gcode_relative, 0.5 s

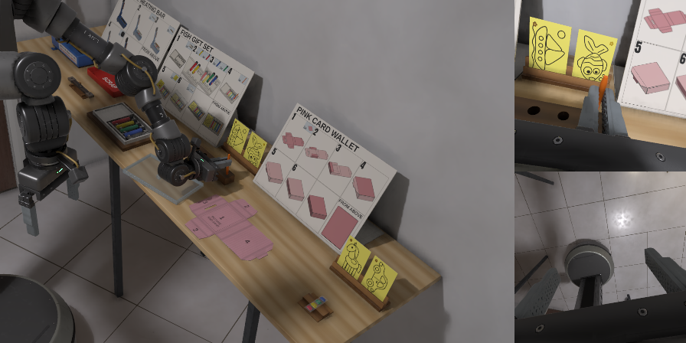R 578 -257 431, 0 0 -100, 0 -100 0, 110. L 619 505 84, 45 87 -19, 89 -46 0, 7. Base. Camera 1199 -946 1226, -25 76 -60, 91 39 11

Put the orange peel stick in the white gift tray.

T2 G91 G1 X-6.9 Y-9.9 Z32.5 A0.0 B0.0 C0.0 S0.0
